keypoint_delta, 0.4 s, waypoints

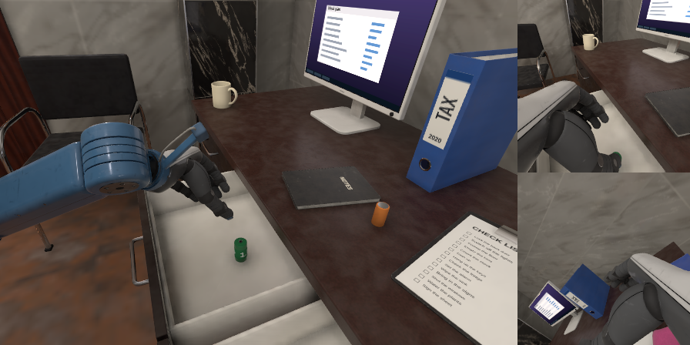R 346 170 86, -29 8 95, 96 -4 29, 136, tips 21 -15 175, 30 148 177, 6 149 178, -18 150 173, -40 147 146. L -72 391 499, 54 83 14, 24 1 -97, 63, tips 21 -24 177, 30 -109 178, 6 -109 178, -18 -110 173, -39 -113 155. Camera 1207, 1 54 84, 100 -2 0

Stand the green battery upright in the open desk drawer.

R500500500500500500500500500 L478440490507500472493500528t500515500i500486500m500487500r500487500l500486500
